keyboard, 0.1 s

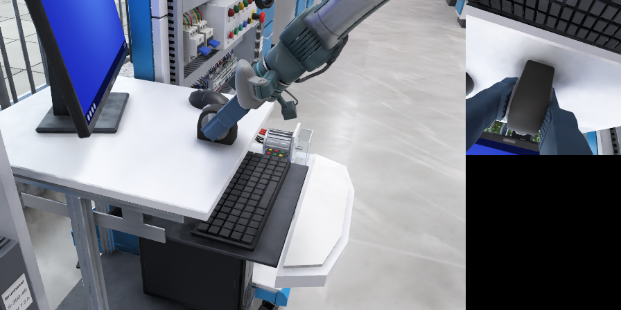R -23 366 690, -61 77 20, -31 0 -95, 31. Camera 512, 2 52 86, 100 -4 0

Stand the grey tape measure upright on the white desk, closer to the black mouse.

> r1 s3 z38
